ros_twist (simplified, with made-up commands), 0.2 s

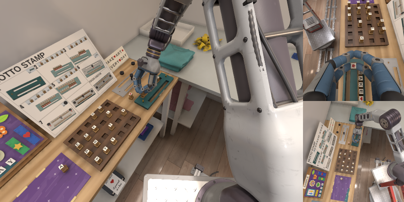R 713 254 97, -50 29 -82, 50 86 0, 0, tips 18 -3 146, 18 7 146, -18 12 146, -18 -12 146. Base. Head 2 52. Camera 278 193 578, 61 2 -79, 4 -100 0

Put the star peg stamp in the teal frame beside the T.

twist: {linear: {x: 0.220, y: -0.099, z: 0.001}, angular: {x: 0.00, y: 0.01, z: -0.04}}
gripper: {position: 0.000}
thumb: {thumb_x: 0.000, thumb_y: 0.000, thumb_z: 0.000}
index: {index_x: 0.000, index_y: 0.000, index_z: 0.000}
middle: {middle_x: 0.000, middle_y: 0.000, middle_z: 0.000}
ring: {ring_x: 0.000, ring_y: 0.000, ring_z: 0.000}
cmd_vel: {linear: {x: 0.000, y: 0.000}, angular: {z: 0.00}}
head: {pan: 0.00, tilt: 0.00}
